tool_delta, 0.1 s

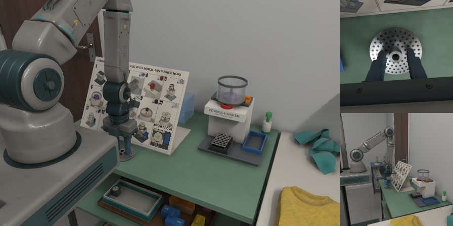R -168 562 777, 0 100 0, 89 0 -46, 34. Base. Camera 582, 0 47 88, 100 0 0

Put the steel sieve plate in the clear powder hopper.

R500500504 B500500500
